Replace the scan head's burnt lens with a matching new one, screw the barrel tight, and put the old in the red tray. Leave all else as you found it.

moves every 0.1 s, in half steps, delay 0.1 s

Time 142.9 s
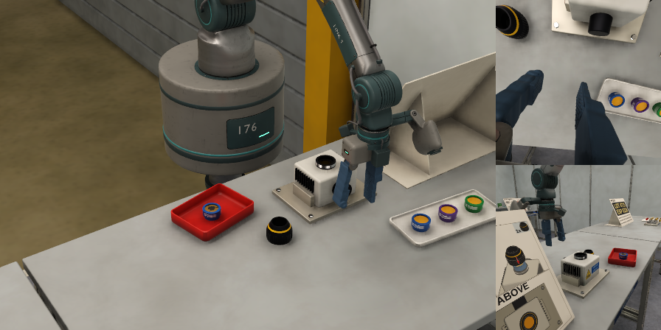C533 R561751594499600500592500540057e522629661

R598512515
R598520519
R594530521
R586538521
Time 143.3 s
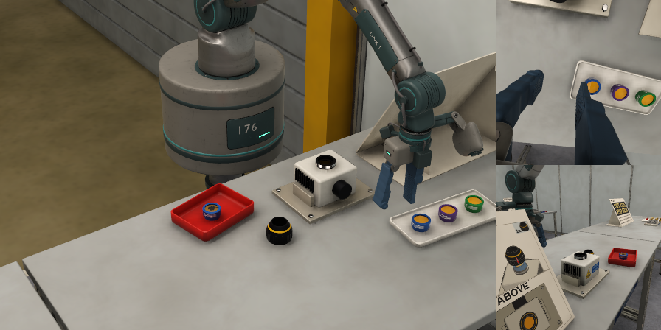C533 R583755597499600500592501540057e533637661

R566534520
R546526516
R522512509
R505502502
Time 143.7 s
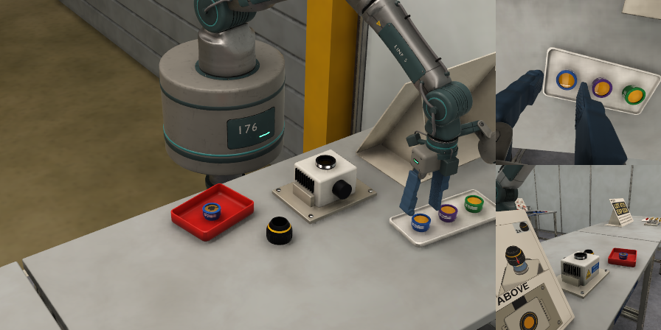C533 R597762601499600500592501540057e543647662

hold
hold
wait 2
R496496499
hold
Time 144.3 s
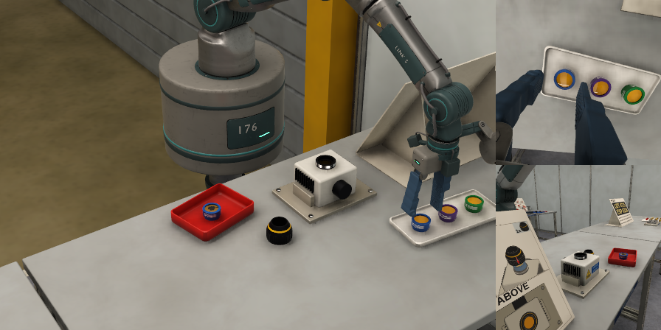C533 R597762601500600500592500540057e543647662

R496496501
hold
hold
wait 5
R496502501
